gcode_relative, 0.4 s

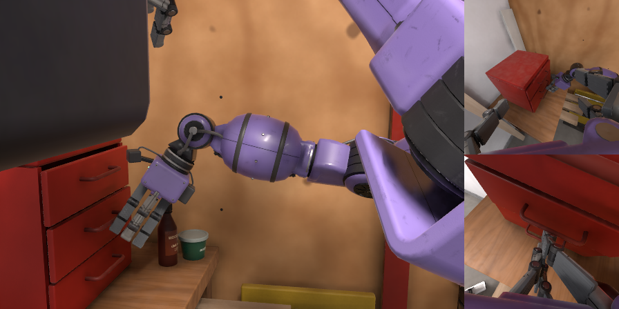R 739 204 1037, 29 49 -82, 86 -51 0, 0. L 492 334 1401, 83 -25 -50, -22 -97 12, 128. Camera -78 529 1328, 81 -57 -15, -58 -82 0

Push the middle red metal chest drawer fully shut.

T1 G91 G1 X1.9 Y0.8 Z-0.9 A0.0 B0.0 C0.0 S0.3
T2 G91 G1 X0.0 Y-0.2 Z0.0
